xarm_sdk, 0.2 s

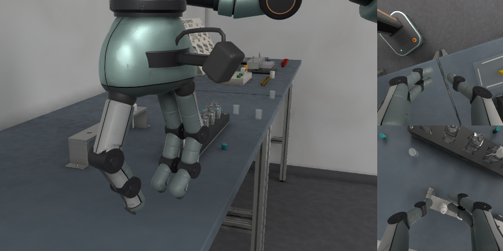R 523 -363 976, 0 0 -100, -17 98 0, 28, tips 0 -23 146, 12 22 146, -12 22 146. L 421 333 1013, 0 0 -100, 60 80 0, 26, tips 0 22 146, 12 -21 146, -12 -21 147. Base. Camera 374 656 1164, 5 -96 -28, -100 -5 0
right.set_servo_cartesian([522.9, -363.4, 976.2, -179.9, -0.3, -170.0])
right.set_gripper_position(191)
right.move_thumb(0.0, -23.5, 146.0)
right.move_index(11.5, 22.0, 146.2)
right.move_middle(-11.5, 22.1, 146.1)
left.set_servo_cartesian([421.5, 333.2, 1012.5, -180.0, 0.1, 143.1])
left.set_gripper_position(174)
left.move_thumb(0.0, 21.8, 145.5)
left.move_index(11.5, -21.3, 146.1)
left.move_middle(-11.5, -20.8, 146.9)
base.move(0.0, 0.0, 0.0)

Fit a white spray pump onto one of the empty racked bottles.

right.set_servo_cartesian([555.7, -353.3, 975.0, -179.5, -0.3, -147.0])
right.set_gripper_position(190)
right.move_thumb(0.0, -23.4, 146.0)
right.move_index(11.5, 21.7, 146.2)
right.move_middle(-11.5, 21.8, 146.1)
left.set_servo_cartesian([421.4, 332.9, 1012.6, -179.9, 0.1, 143.1])
left.set_gripper_position(176)
left.move_thumb(0.0, 22.4, 145.4)
left.move_index(11.5, -21.4, 146.0)
left.move_middle(-11.5, -21.4, 146.9)
base.move(0.0, -0.1, 0.0)
